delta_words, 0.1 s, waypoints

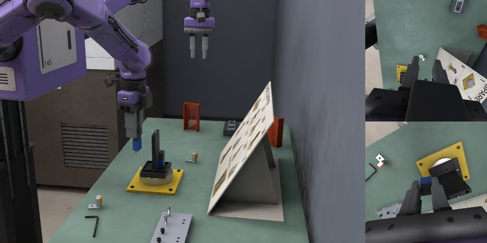R -134 419 1188, -1 100 0, 39 1 92, 23. L 55 261 1529, -1 100 0, 99 1 -16, 28. Base. Camera 593, 0 31 95, 100 0 0

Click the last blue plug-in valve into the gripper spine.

R right 23 down 37 away 42 ccw 11 close 23 L down 1 near 1 tipaway 0 B501500500
